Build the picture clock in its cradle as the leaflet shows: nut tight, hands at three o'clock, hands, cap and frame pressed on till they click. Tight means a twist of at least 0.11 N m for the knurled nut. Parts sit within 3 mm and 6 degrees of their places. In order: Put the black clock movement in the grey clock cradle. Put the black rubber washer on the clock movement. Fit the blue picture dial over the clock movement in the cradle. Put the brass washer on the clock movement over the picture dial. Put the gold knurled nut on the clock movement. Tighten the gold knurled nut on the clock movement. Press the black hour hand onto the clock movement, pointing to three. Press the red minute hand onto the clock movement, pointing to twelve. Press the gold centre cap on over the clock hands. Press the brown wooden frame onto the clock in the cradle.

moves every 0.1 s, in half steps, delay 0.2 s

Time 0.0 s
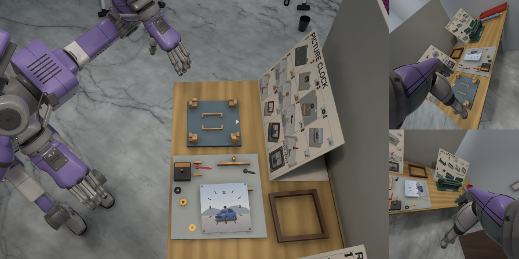C560 R429675318500600500576500435096t515488623i521606624m504606625r487607622e360657285 L471684415500600500424500565096t515512623i521394624m504394625r487393622e430695469

hold
B501500502
B504498509
B509497519
B513495528
B517494536
B521492545
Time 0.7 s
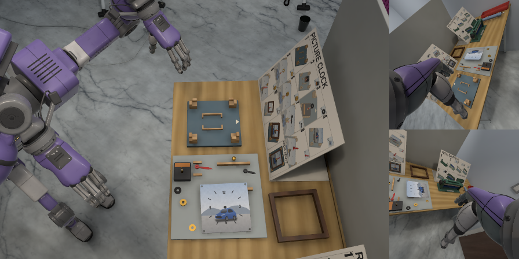C560 R432675319500600500578500437096t515488623i521606624m504606625r487607622e364657284 L470684417500600500422500563096t515512623i521394624m504394625r487393622e428695470

B524491552
B528491560
B531490566
B533489571
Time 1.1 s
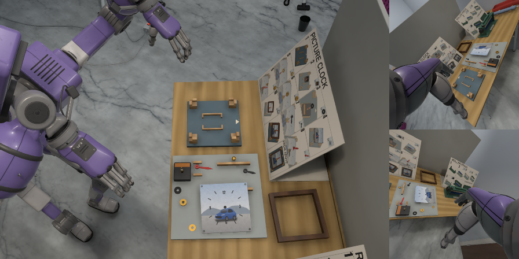C560 R445675324500600500585500448096t515488623i521606624m504606625r487607622e382657282 L470684427500600500415500552096t515512623i521394624m504394625r487393622e422695474

B536488576
B537488579
B538488581
B538488580
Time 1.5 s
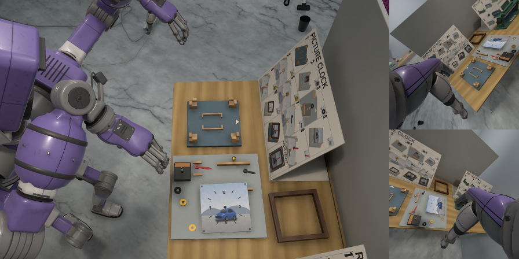C560 R463675337500600500594500467096t515488623i521606624m504606625r487607622e411657282 L467684442500600500406500534096t515512623i521394624m504394625r487393622e410695479

B539488583
B539488582
B538488580
B536489576
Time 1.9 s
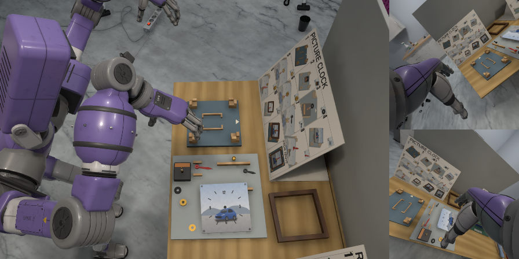C560 R482675357500600500600500491096t515488623i521606624m504606625r487607622e444657291 L460684460500600500400500510096t515512623i521394624m504394625r487393622e395695481

B533490572
B532490569
B529490561
B525491554
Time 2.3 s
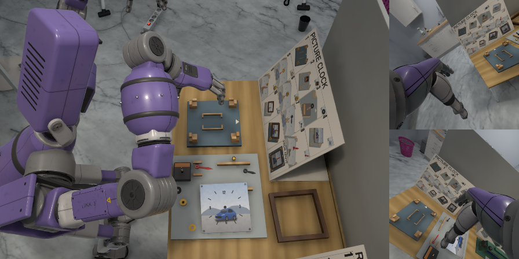C560 R494675379500600500599500514096t515488623i521606624m504606625r487607622e473657306 L449684474500600500401500486096t515512623i521394624m504394625r487393622e381695480

B522492548
B519493541
B515495531
B510496522
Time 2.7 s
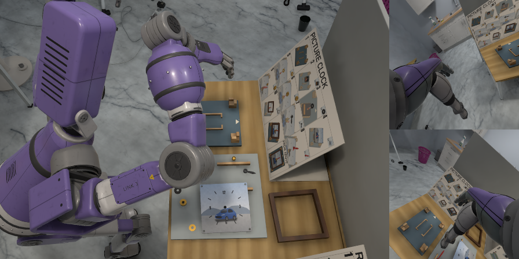C560 R500675397500600500595500530096t515488623i521606624m504606625r487607622e491657321 L439684483500600500405500470096t515512623i521394624m504394625r487393622e371695477

B506498514
hold
hold
hold
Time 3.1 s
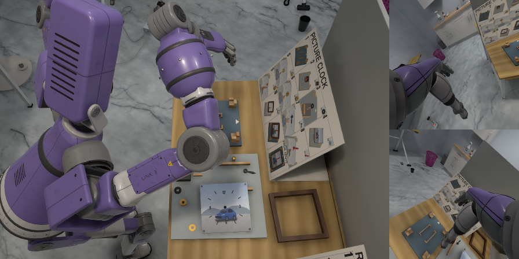C560 R501675405500600500593500537096t515488623i521606624m504606625r487607622e498657329 L435684486500600500407500463096t515512623i521394624m504394625r487393622e367695476

hold
hold
hold
hold
hold
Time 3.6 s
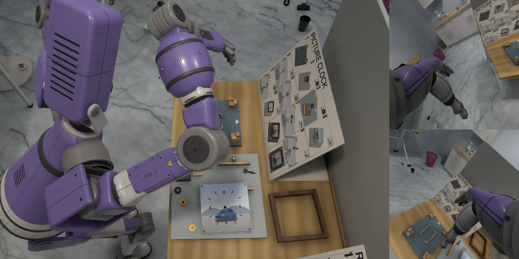C560 R501675405500600500593500537096t515488623i521606624m504606625r487607622e498657329 L434684486500600500407500463096t515512623i521394624m504394625r487393622e367695476

L499504503
L500508504498502501500
L499512509496502500500
L498518512496502500500
Re500500500 L499524513494504500500e499522498
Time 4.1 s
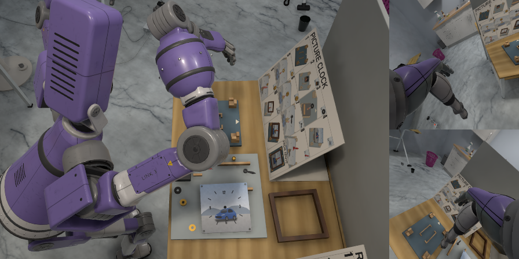C560 R501675405500600500593500537096t515488623i521606624m504606625r487607622e498657329 L434685487500600499407500464096t515512623i521394624m504394625r487393622e367695476

L502528514493506499500e502526499
L504532516492508497500e499528498
L507540517490508497500e506532500
L511544515488510498500e511538500
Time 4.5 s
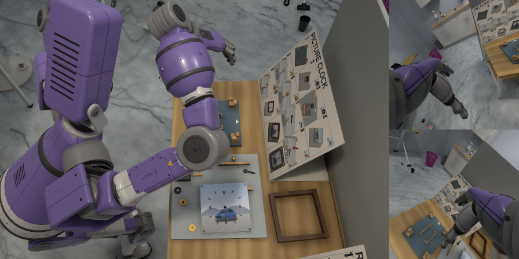C560 R501675405500600500593500537096t515488623i521606624m504606625r487607622e498657329 L435691490501600494406499467096t515512623i521394624m504394625r487393622e367699475

L519548514488514496500e511534500
L525554509488516496500e513536499
L533556506490518496500e522542500
L541556500489520494500e530544500
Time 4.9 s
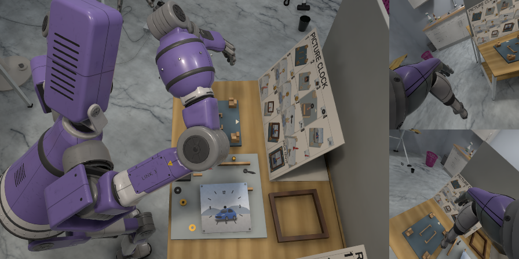C560 R501675405500600500593500537096t515488623i521606624m504606625r487607622e498657329 L438701493502599485403498476096t515512623i521394624m504394625r487393622e368706475

L552560494488524492500e539546501
L561556486491526493500e546542501
L570554476493528492500e555538501
L578548468494530492500e559532502
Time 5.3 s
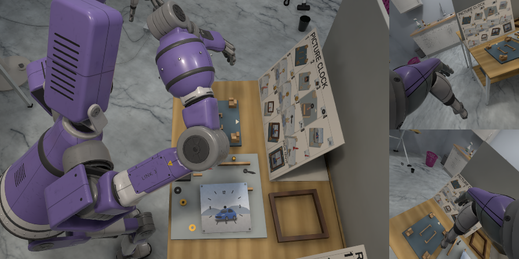C560 R501675405500600500593500537096t515488623i521606624m504606625r487607622e498657329 L447713492503597477400501492096t515512623i521394624m504394625r487393622e374715475

L582542462494532492500e565526501
L586534456499534492500
L589530448501536491500
L585522444503534492500e571504499
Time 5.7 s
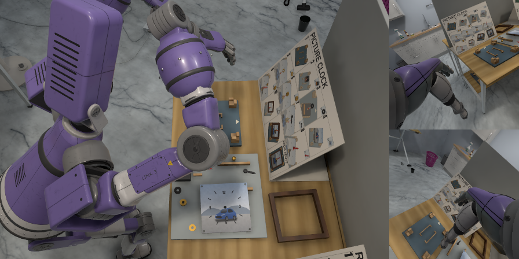C560 R501675405500600500593500537096t515488623i521606624m504606625r487607622e498657329 L464723485502596472401506515096t515512623i521394624m504394625r487393622e387722476

L585516439506534493500e568496498
L581510439510534492500e570488497
L573504442512532493500e563484496
L566502445512530493500e559478495
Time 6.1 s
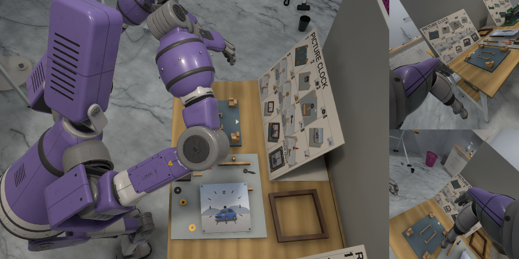C560 R501675405500600500593500537096t515488623i521606624m504606625r487607622e498657329 L483727472499597475409510541096t515512623i521394624m504394625r487393622e403722476

L560498447513528495500e556474494
L553496450513526495500e549474493
L545496456513522495500e543474493
L539496463514520497500e538474493
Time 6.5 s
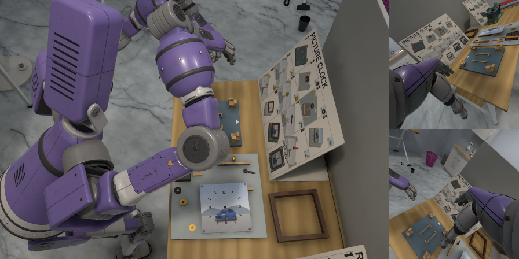C560 R501675405500600500593500537096t515488623i521606624m504606625r487607622e498657329 L497727461498599485422508561096t515512623i521394624m504394625r487393622e417718475

L531494470514516497500e532476493
L526494474512514497500e526478494
L520496481509512496500e520482496
L514498486506508498500e514488497
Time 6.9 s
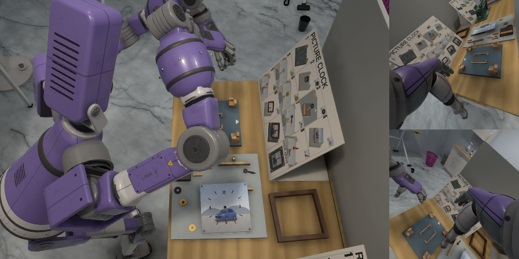C560 R501675405500600500593500537096t515488623i521606624m504606625r487607622e498657329 L505726454499600495431503573096t515512623i521394624m504394625r487393622e425712473

L508498493504504498500e508492499
L503498497502502499500
hold
hold
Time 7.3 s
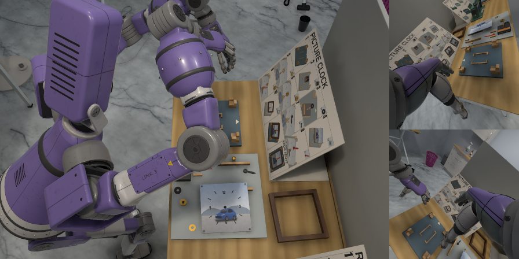C560 R501675405500600500593500537096t515488623i521606624m504606625r487607622e498657329 L508726451500600500435500576096t515512623i521394624m504394625r487393622e429709472

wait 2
Rr500499500
Ri501500500m501500500r500480501
Ri502500500m502500500r501448487
Rr502437457
Ri502500500r502457447
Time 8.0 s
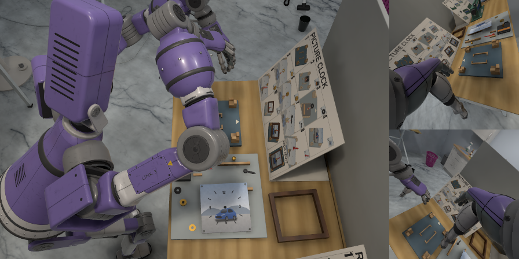C560 R501675405500600500593500537096t515488623i521606624m504606625r487602622e498657329 L508726451500600500435500576096t515512623i521394624m504394625r487393622e429709472

Rr502485460
Rr501498486
Rr500500495
Rr500501497
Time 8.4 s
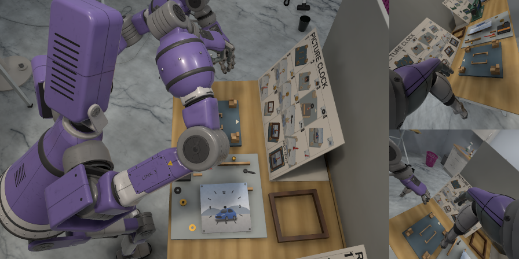C560 R501675405500600500593500537096t515488623i524605624m506606625r490540572e498657329 L508726451500600500435500576096t515512623i521394624m504394625r487393622e429709472

R499502503501500502500r500501497
R498508505502500506500
R496514512506502510500
R496522517509502516500
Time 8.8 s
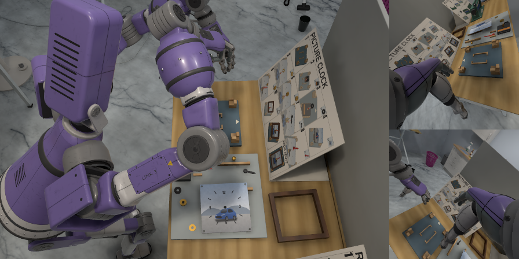C560 R501675405500600500593500537096t515488623i524605624m506606625r490540566e498657329 L508726451500600500435500576096t515512623i521394624m504394625r487393622e429709472

R493528525512504523500e510520504
R489534531514506529500e512524502
R486538534516508534500e515536505
R481544538519510542500e518544506
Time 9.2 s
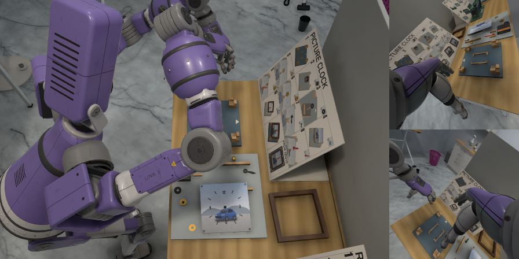C560 R500680409488599506593509536096t515488623i524605624m506606625r490540566e500661330 L508726451500600500435500576096t515512623i521394624m504394625r487393622e429709472

R473544546523510551500e518550508
R462544550525510561500e518556508
R450534553524508568500e516558507
R438518554525504572500e513558505
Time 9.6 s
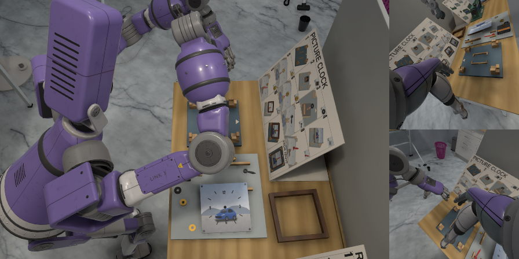C560 R494688418459589522589533532096t515488623i524605624m506606625r490540566e503669331 L508726451500600500435500576096t515512623i521394624m504394625r487393622e429709472

R427496549528500575500e511558506
R425474544532496578500e510558503
R431452537532494578500e506550504
R446436531533498580500e504548500
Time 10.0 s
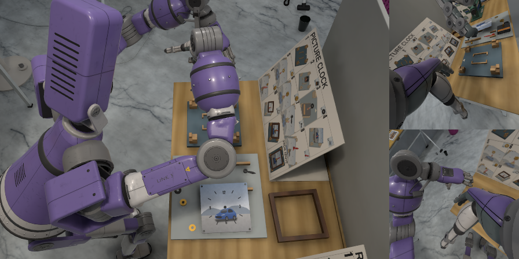C560 R479691430422551537563567539096t515488623i524605624m506606625r490540566e506681333 L508726451500600500435500576096t515512623i521394624m504394625r487393622e429709472

R462422529534502583500e504550498
R485418521532504582500e503546501
R504426516527504576500e502536499
R517444510522506560500e502520495
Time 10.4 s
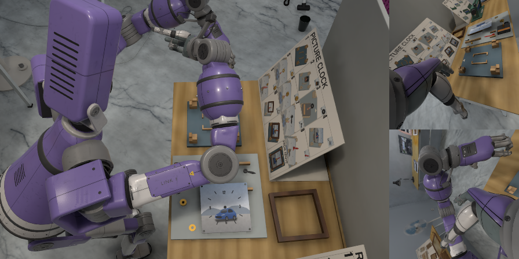C560 R467676437409490540517580558096t515488623i524605624m506606625r490540566e507692334 L508726451500600500435500576096t515512623i521394624m504394625r487393622e429709472

R520464507519508542500e504500488
R521484504515508522500e504482479
R525498503516512507500e505468474
R531506502514516497500e504458472
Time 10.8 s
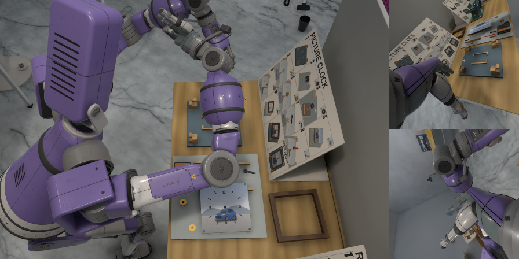C560 R470662440425446538486569571096t515488623i524605624m506606625r490540566e507696332 L508726451500600500435500576096t515512623i521394624m504394625r487393622e429709472

R541506505512524493500e502450473
R548500513508536488500e499442472
R541490522503548481500e494432474 Le498500501
R526484526499552477500e488428481
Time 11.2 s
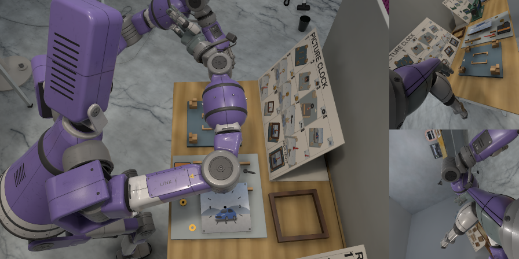C560 R477662441431441541494561579096t515488623i524605624m506606625r490540566e508688327 L508726451500600500435500576096t515512623i521394624m504394625r487393622e429709472

R512484523493552473500
R504490516488552470500
R504496505485550469500e479436491
R508502494483548468500e478442489
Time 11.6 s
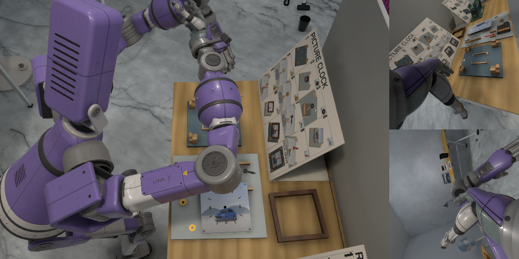C560 R484660447441452565533559574096t515488623i524605624m506606625r490540566e506673323 L508726451500600500435500576096t515512623i521394624m504394625r487393622e429709472

R513512484478550468500e475442491
R517522473473550470500e473444492
R518540465468550479500e474450495
R518564454460548493500e477462503
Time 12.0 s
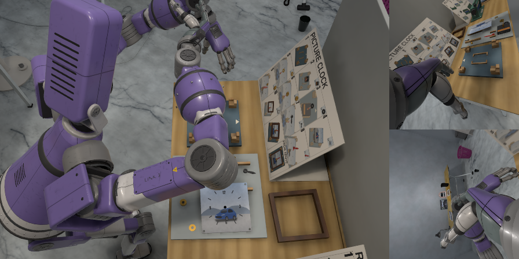C560 R487662447461474588569554547096t515488623i524605624m506606625r490540566e501661321 L508726451500600500435500576096t515512623i521394624m504394625r487393622e429709472

R514594445452548509500e483474511
R504618431444548521500e486482519
R494626416439546525500e488488522
R485616405438542523500e491492521
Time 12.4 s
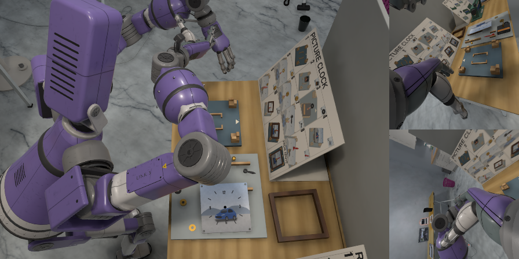C560 R492676437493504600583556503096t515488623i524605624m506606625r490540566e497653321 L508726451500600500435500576096t515512623i521394624m504394625r487393622e429709472

R485600394439540521500e492494518
R486582387440538518500e496496512
R492560386443536519500
R496542389448536521500
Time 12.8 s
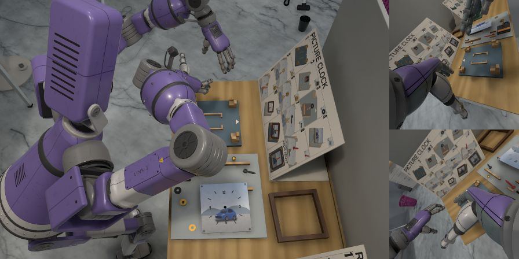C560 R491703416520548585566558452096t515488623i524605624m506606625r490540566e495651324 L508726451500600500435500576096t515512623i521394624m504394625r487393622e429709472

R497524398453536522500
R495512405458534524500
R493504414463530526500
R490498422467528524500
